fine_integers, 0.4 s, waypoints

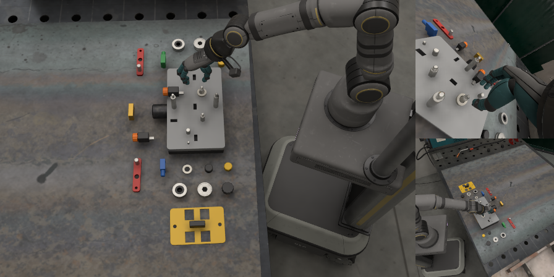R 486 120 104, 0 0 -100, 92 39 0, 34, tips 13 16 104, 20 62 105, 6 63 105. Base. Camera 216 764 1215, 14 -40 -91, -93 -36 1
48625,11982,10442,-17364,-26176,-50,3396,1277,1603,10427,1996,6228,10501,570,6289,10501,0,0,0

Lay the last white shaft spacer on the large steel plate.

46658,12449,9593,-17287,-26151,42,3401,1282,1567,10426,1990,6225,10498,567,6374,10496,10,-1,0
